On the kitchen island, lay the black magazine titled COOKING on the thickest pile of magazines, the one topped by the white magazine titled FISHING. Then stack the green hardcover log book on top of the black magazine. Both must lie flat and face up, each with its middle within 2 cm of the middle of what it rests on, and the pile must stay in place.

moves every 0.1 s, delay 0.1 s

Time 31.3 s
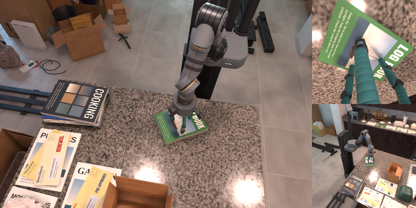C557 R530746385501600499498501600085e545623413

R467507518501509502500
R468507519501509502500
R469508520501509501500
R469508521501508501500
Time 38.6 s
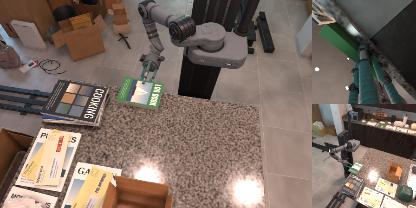C557 R486753446476501403501600501038e491697535

R498460483498498501500
R498458480497497501500
R497462481497497500500
R498471486
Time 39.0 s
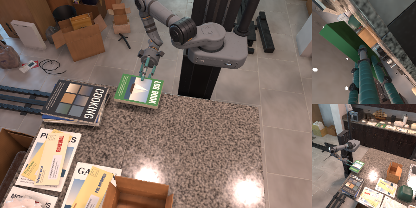C557 R485737440478503402501600503037e487680528

R499480491497499501500
R500489496497499501500
hold
hold
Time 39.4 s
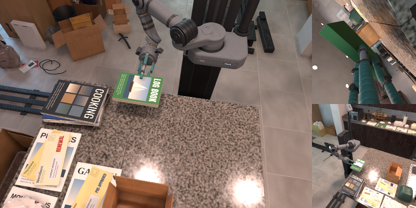C557 R484728436481501402500600501037e485672522

hold
R491499502
R481499503
R469499503
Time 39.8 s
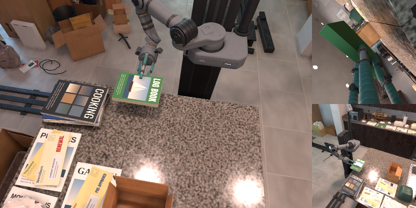C557 R483728436481501402501600501037e484672521

R459500504
R451500505
R447500505498503501500
R445501506
